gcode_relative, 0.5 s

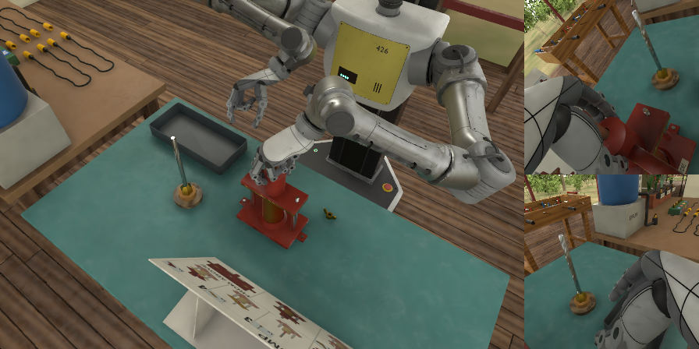R 532 -151 201, 58 21 -79, 35 -94 0, 27, tips 14 20 135, 16 81 135, 7 47 80, -11 43 71. L 633 19 206, 0 0 -100, -84 54 0, 43, tips 14 -20 134, 26 -79 135, 7 -80 135, -11 -44 63. Base. Camera 1078 298 878, -50 -36 -79, -59 81 1

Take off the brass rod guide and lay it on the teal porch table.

T1 G91 G1 X0.1 Y-0.1 Z-0.1 A0.0 B0.0 C0.0 S27.8
T2 G91 G1 X0.2 Y-0.1 Z39.3 A0.0 B0.0 C0.0 S28.6
T2 M100 (thumb) 0.1 -1.2 -0.4
T2 M100 (middle) -0.6 -0.4 1.0
T2 M100 (ring) 0.0 -1.5 -1.4
